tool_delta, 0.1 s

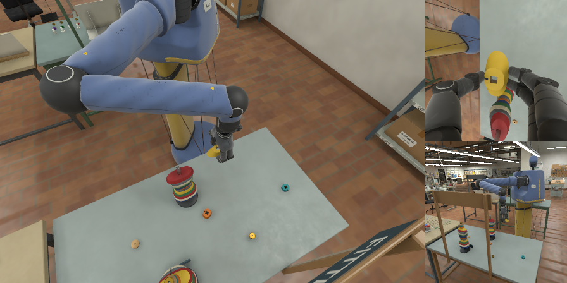R 16 777 500, -11 97 21, 45 24 -86, 44, tips 0 -33 176, 15 33 178, -15 33 178. Base. Camera 1076, -1 82 57, 100 1 0

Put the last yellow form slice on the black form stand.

R477496482501500500485t500517495i500485496m500486497 B500500500
